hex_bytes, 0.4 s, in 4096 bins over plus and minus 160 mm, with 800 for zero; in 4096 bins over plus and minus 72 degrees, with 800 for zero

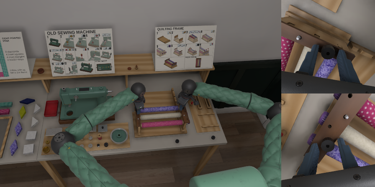R 329 1243 879, 0 100 1, -61 0 -79, 36. L 27 1246 846, 1 100 0, -33 0 94, 36. Base. Camera 1391, 3 78 62, 100 -4 0

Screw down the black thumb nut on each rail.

8047FC8098048067E8DCB8008017FC8037FC7DBDCE800800800
